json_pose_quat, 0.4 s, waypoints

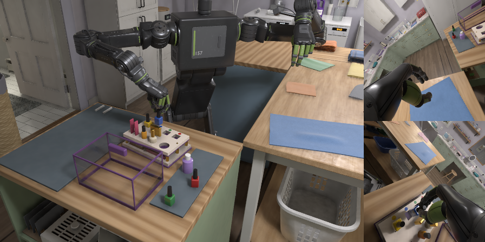R 353 -290 154, 0 0 -100, 38 93 0, 5, tips 15 35 124, 23 53 125, 6 57 126, -10 43 56, -22 42 51. L 400 249 325, 1 0 -100, -91 42 -1, 32, tips 15 -23 124, 24 -70 125, 7 -70 125, -10 -41 66, -21 -39 60. Base. Camera 1366 -479 698, -83 23 -50, 26 96 1
{"right": {"position": [0.353, -0.290, 0.154], "rotation": [0.000, 0.193, 0.981, 0.000], "gripper": 0.005, "thumb": [0.015, 0.035, 0.124], "index": [0.023, 0.053, 0.125], "middle": [0.006, 0.057, 0.126], "ring": [-0.010, 0.043, 0.056], "little": [-0.022, 0.042, 0.051]}, "left": {"position": [0.400, 0.249, 0.325], "rotation": [0.003, -0.537, 0.843, -0.002], "gripper": 0.032, "thumb": [0.015, -0.023, 0.124], "index": [0.024, -0.070, 0.125], "middle": [0.007, -0.070, 0.125], "ring": [-0.010, -0.041, 0.066], "little": [-0.021, -0.039, 0.060]}, "base": [0.000, 0.000, 0.000]}

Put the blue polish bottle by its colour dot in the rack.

{"right": {"position": [0.348, -0.295, 0.136], "rotation": [-0.003, 0.181, 0.984, -0.001], "gripper": 0.000, "thumb": [0.016, 0.041, 0.122], "index": [0.022, 0.052, 0.124], "middle": [0.006, 0.051, 0.123], "ring": [-0.010, 0.043, 0.057], "little": [-0.021, 0.041, 0.052]}, "left": {"position": [0.400, 0.249, 0.324], "rotation": [0.002, -0.537, 0.843, -0.003]}}
